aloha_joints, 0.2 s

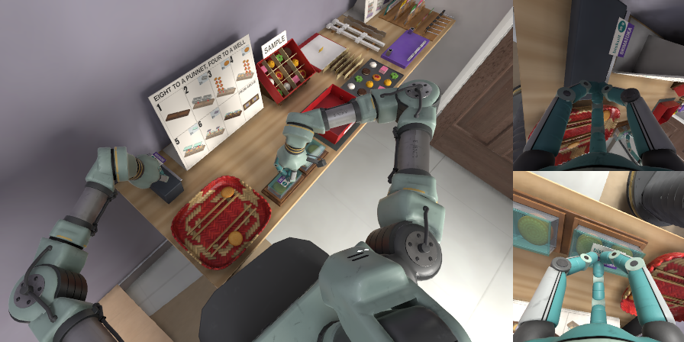R joints 103 62 -121 120 -119 83 123, 406 -325 61, 0 0 -100, 0 100 0, 5, tips 0 -10 146, 9 6 146, -9 5 146. L joints 79 20 -80 76 -122 79 -1, 631 13 99, 23 -39 -89, 80 -45 40, 0, tips 0 5 147, 6 -2 146, -3 -4 147. Torso joints 298. Base. Camera 109 100 873, 38 -37 -85, -63 -77 5
[1.371, 0.352, -1.390, 1.326, -2.125, 1.374, -0.010, 0.00, 0.000, 0.005, 0.147, 0.006, -0.002, 0.146, -0.003, -0.004, 0.147, 1.800, 1.077, -2.113, 2.090, -2.070, 1.450, 2.153, 0.03, 0.000, -0.010, 0.146, 0.009, 0.006, 0.146, -0.009, 0.005, 0.146, 0.298, 0.000, 0.000, 0.000]

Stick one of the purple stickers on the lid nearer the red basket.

[1.372, 0.354, -1.390, 1.330, -2.126, 1.374, -0.008, 0.28, 0.000, -0.022, 0.127, -0.025, 0.014, 0.117, 0.028, 0.016, 0.117, 1.801, 1.067, -2.104, 2.114, -2.073, 1.459, 2.182, 0.08, 0.000, -0.013, 0.148, 0.012, 0.008, 0.148, -0.011, 0.007, 0.148, 0.298, 0.000, 0.000, 0.000]
